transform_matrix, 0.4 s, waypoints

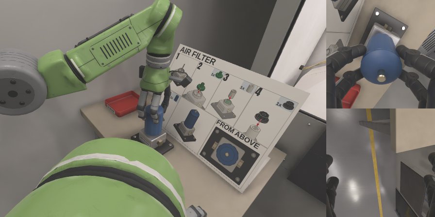R 442 -117 998, 34 8 -94, 92 21 34, 126, tips 18 -74 147, 18 74 147, -18 74 147, -18 -74 147. L 552 216 1010, 0 0 -100, -74 -67 0, 39, tips 19 28 146, 18 -27 146, -18 -27 146, -18 29 146. Base. Camera 360 -178 1338, 40 71 -58, 90 -43 8
right matrix: -0.222 0.916 0.335 0.442 0.975 0.208 0.076 -0.117 -0.001 0.344 -0.939 0.998; gripper: 0.126; thumb: 0.018 -0.074 0.147; index: 0.018 0.074 0.147; middle: -0.018 0.074 0.147; ring: -0.018 -0.074 0.147
left matrix: 0.673 -0.739 -0.004 0.552 -0.739 -0.673 -0.001 0.216 -0.002 0.003 -1.000 1.010; gripper: 0.039; thumb: 0.019 0.028 0.146; index: 0.018 -0.027 0.146; middle: -0.018 -0.027 0.146; ring: -0.018 0.029 0.146
base: 0.000 0.000 0.000

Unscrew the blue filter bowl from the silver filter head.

right matrix: -0.220 0.921 0.321 0.442 0.976 0.205 0.078 -0.118 0.005 0.330 -0.944 0.998
left matrix: 0.433 -0.901 -0.003 0.551 -0.901 -0.433 0.000 0.216 -0.001 0.003 -1.000 1.009; gripper: 0.051; thumb: 0.019 0.034 0.146; index: 0.018 -0.034 0.146; middle: -0.018 -0.034 0.146; ring: -0.018 0.034 0.147
